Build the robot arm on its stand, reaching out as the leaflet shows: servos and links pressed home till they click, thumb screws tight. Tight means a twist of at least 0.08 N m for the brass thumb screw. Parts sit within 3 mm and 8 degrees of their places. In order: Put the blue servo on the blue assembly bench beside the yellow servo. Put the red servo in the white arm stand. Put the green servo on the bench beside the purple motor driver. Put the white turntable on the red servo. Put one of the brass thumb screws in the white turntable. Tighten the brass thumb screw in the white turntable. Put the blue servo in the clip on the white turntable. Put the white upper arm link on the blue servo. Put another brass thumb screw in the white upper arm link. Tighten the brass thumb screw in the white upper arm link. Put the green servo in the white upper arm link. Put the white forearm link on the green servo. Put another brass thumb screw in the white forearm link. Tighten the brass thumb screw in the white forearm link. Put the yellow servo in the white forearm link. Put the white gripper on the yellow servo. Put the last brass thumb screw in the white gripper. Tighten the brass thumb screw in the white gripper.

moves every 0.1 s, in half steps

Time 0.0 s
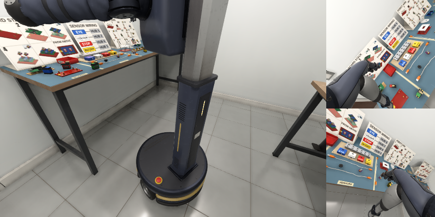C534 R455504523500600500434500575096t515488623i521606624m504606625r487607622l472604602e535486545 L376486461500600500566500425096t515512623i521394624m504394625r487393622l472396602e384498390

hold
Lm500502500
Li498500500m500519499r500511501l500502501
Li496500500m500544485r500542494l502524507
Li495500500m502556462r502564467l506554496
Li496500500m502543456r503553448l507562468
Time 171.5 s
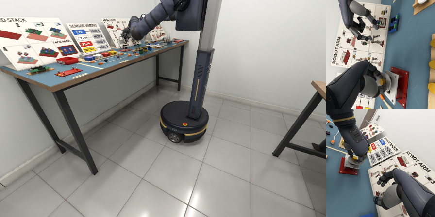C534 R417542660477596488414474456033t515523625i524571625m507571625r490541566l478539560e527496680 L409551615456587479542500409008t515469625i515436626m506456575r490460566l479461559e454524523

L502502489501596499500t500499499i500503500m501500500
L500502492501588499500i500501500l500500501
L498502493501580499500t500495499i501506498m499500499l500500499
L497504492501576499500t500491498i501510497m499500497r501500497l500500497
L494504492501576499500t501489497i502510497l501500497
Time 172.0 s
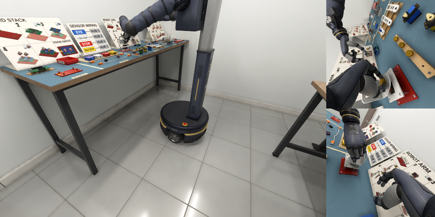C534 R417541659476596488414474456033t515523625i524571625m507571625r490541566l478539560e527496680 L409551614456587521456500410006t515467624i515437625m506456573r490460566l479461559e448515511

L493502493501578499500t501487496i502512496m500500497
L494502495501580499500t501489497m500500497r500500497l501499497
L494504495501578499500t500490497m500500497
L494502497501576499500t500492498i501510497l500500498
R499500499 L497502500500552500500t501496499i501504499m500500501r500500501l500501501
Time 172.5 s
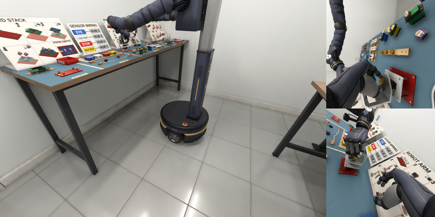C534 R417541659477596488414474456033t515523625i524571625m507571625r490541566l478539560e527496680 L408551613479587545410501456004t515466624i515437625m506456569r490460561l479460555e445508527

L501502501500518500500t501500500i500499500r500500502l500500502
R500498500 L506502503499478499500t501501500i500498500l500500502
L506502503499442499500t500502500i499496500
L509500502500426500500t501503500i500496500
L507500504500422500500
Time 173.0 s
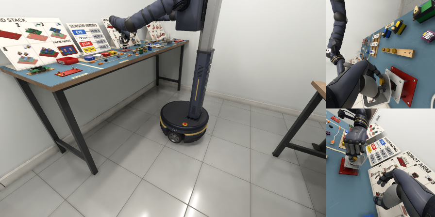C534 R417541659477596488414474456033t515523625i524571625m507571625r490541566l478539560e526496680 L409551613473587541416500445008t514468624i515435625m506456571r491460563l479461557e447513518

L507502507500422500500i500497501
L508502510500422500500e515526468
L506502508500422500500e518530492
R500502500 L502502510500420500500i499498500e518530513
L499502510500418500500t500497500i500504500m500500504r500500503l500500503e519532536
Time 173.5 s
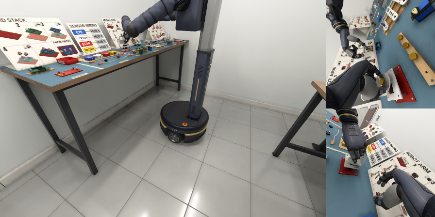C534 R417541659476596488414474456033t515523625i524571625m507571625r490541566l478539560e526496680 L410551614453587511476499403012t515471624i515432626m506456570r490460563l479461557e450519513

L496502510499404501500i500506500
L496502510499398501500
L500500506500434503500t500495499i501507498m500500501
R499500499 L500502500500484503500t500492498i501508497m500500498r500499498l500500498
L501502493499544501500t501490497i502510497m500500497r500500497
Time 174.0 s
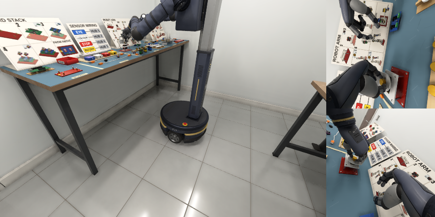C534 R417542660477596488414474456033t515523625i524571625m507571625r490541566l478539560e526496680 L409551615456587478544500410006t515468624i515438625m506456574r490460566l479461559e455525526

L502502489500590500500t501489497l501500497
L501502487501596499500t501488497i501510497m500500497r500500497
R501500501 L499502489501586499500i502513496m500500497r500500497l500500498
R502500504 L498504493501582499500t500489497i503515495m500500497l500500498
L494504495501580499500t500489496i503516495m500500497r499499498l500500498
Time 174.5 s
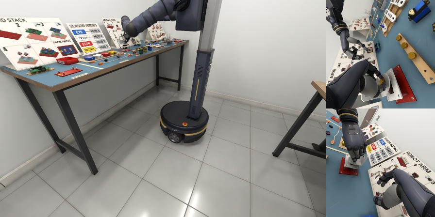C534 R417541659476596488414474456033t515523625i524571625m507571625r490541566l478539560e527496680 L410551613454587517465500406003t517465624i515438625m507456569r491460561l479461556e449517511

L491504495501578499500t500487496i503516495m500500497r499499498l500499498
L489504498501578499500t499486495i502515495m500500497l500499498
L489504501501578499500i502516494m500500497r500499498l500499498
L489506501503578500500t497489496m500500497r500499498l500499498
L490504505503570500500t496492497i502514495r500499498
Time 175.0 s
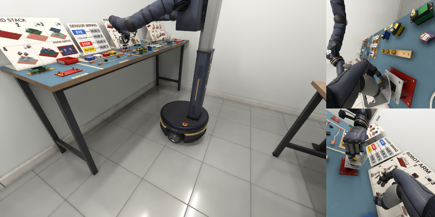C534 R417541659476596488414474456033t515523625i524571625m507571625r490541566l478539560e526496680 L409551612474587542415500447000t519461622i516440625m507456565r490459559l478459553e446510523

L493504507501542499500t495495498m500499498r500499498l500499498
Lt497494498i502512496
Li501510496r500499499
L499504510501502501500t496495499
Li500509497
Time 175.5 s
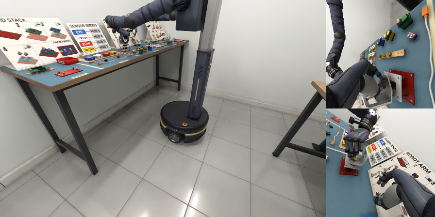C534 R417541659476596488414474456033t515523625i524571625m507571625r490541566l478539560e526496680 L409551612486587547404501471000t520460622i517442624m507455563r490457556l478458551e445507530

L498504511t496496499i501508498
hold
Lt496497499i501507497
L498504511501498499500t496502500i500503498m500500502r500501502l500501501
L498504511501496499500t495509502i499495500m500501507r500501503l501501503
L499504513t495514502i499491501r500502508l501502508
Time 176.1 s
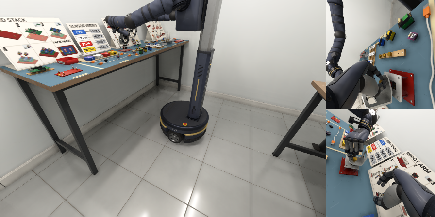C534 R417541659476596488414474456033t515523625i524571625m507571625r490541566l478539560e527496680 L409551612486587547405501469000t521460621i516439624m507456567r490458558l478459553e445507530

L499504513501490501500t494516503i498491501r500501505l501501505
L501504511501460501500t493517503i499494501m500500502
R497502500 L505504507500432500500t494509502i499498500m499501505r500500503l500501503
L507502501500420500500t500500501i500503501
L509502502500418500500i500504500
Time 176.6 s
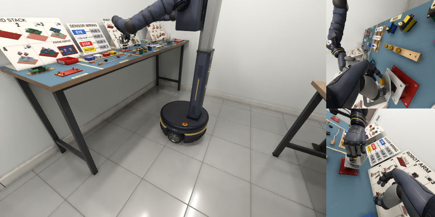C534 R417541659477596488414474456033t515523625i524571625m507571625r490541566l478539560e526496680 L409551613464587533433500426015t514475625i515432626m506457574r490459565l479461560e447514516

L506502505501430499500e515526465
L502502507503462500500i501507500e514522488
Lt502486497i502512497m500499499l500499499
Lt504471490i504525490m500500497r500500497l501500497
L497502497500510500500t505464483i506533482
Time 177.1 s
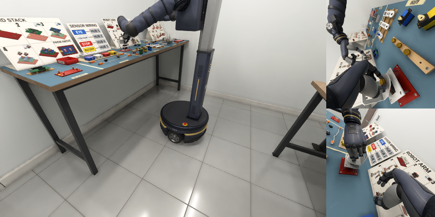C534 R417541659477596488414474456033t515523625i524571625m507571625r490541566l478539560e526496680 L409551614457587524452501412005t515467624i515439625m506457572r490459564l479461558e449517512

L498500496500530500500t504472488i506527487m500500497r500500497l501499497
L497500494500544500500t503481493i504520492m500500497r500500497l501499497
L497500494500548500500t502481493i504521491m500500497
L497502494500550500500t500483494i504521492m500500497r500500497l500500498
L496502496500550500500t499484494i503520492m500500497r500500497l500500498
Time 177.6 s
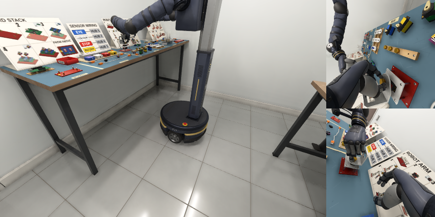C534 R417541659477596488414474456033t515523625i524571625m507571625r490541566l478539560e526496680 L409551613469587538423501436003t517465623i516438625m506457568r490459560l479460555e447514518

R501500501 L496502499500550500500
L494502500500550500500i503521492m500500497r500499497l500499498
L496502502500542500500i503522491m500500497l500499498
L497502503500524500500t498483494i503524490
L499502504m500499498r499499499l500499499
